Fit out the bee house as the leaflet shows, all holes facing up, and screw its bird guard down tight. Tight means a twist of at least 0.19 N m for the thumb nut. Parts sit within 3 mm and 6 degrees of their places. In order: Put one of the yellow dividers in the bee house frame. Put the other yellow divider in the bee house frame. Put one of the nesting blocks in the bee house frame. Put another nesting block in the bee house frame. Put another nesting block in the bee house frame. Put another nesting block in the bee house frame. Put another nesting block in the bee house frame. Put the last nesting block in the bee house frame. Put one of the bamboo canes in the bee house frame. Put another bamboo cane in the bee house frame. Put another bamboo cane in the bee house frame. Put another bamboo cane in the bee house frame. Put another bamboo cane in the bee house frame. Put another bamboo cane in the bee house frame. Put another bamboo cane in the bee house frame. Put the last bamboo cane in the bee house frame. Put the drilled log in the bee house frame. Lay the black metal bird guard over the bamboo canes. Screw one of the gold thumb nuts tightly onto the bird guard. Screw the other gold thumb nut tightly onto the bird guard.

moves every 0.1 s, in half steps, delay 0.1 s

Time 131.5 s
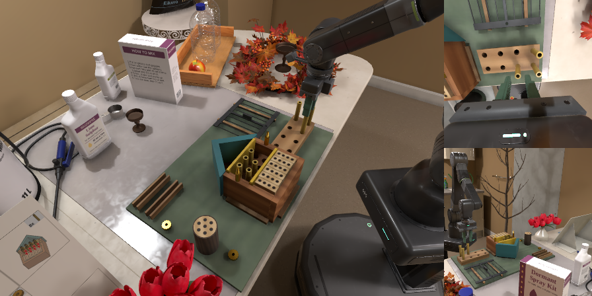C547 R568636414500600500557500582030e610512364

R502526498
R502516498
hold
hold
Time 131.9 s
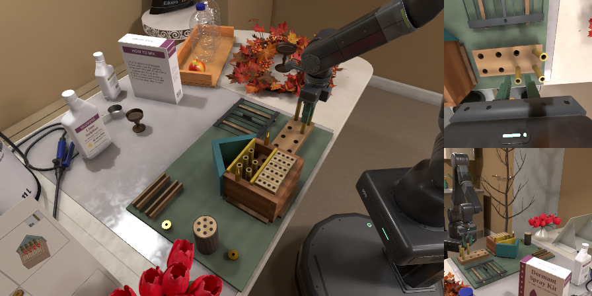C547 R568642413500600500557500582030e606513367

R500498500500500500478
hold
hold
hold
hold
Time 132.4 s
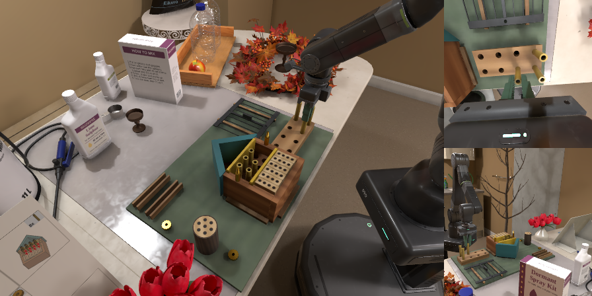C547 R568642414500600500557500582014e606513367

hold
R502498498
R502488498
R502476498
R502454498
R500436498
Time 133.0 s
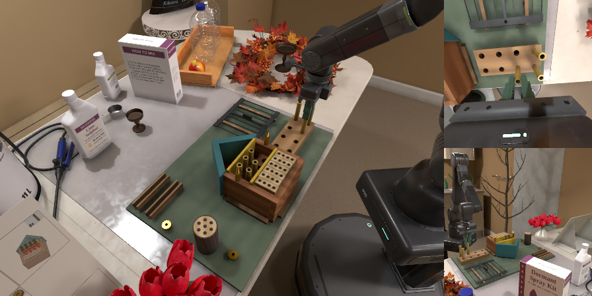C547 R568639414500600500557500582014e608512365

R500430498
R500438498
R500464500
R500488500
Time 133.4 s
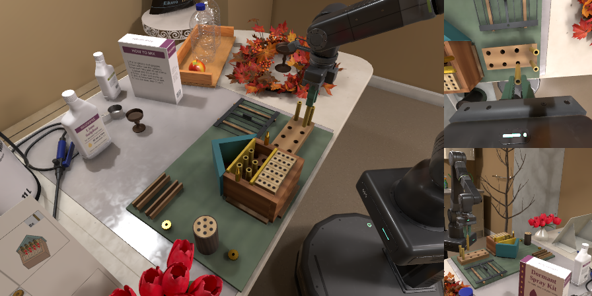C547 R568624413500600500557500582014e617509359

hold
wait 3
R500500498
R500502500
hold
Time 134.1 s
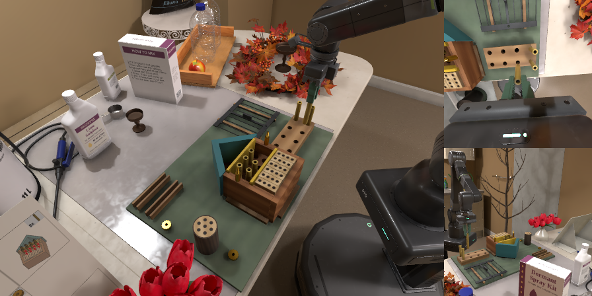C547 R568624414500600500557500582014e617510359

hold
R500498498
hold
R498482496
R494450492
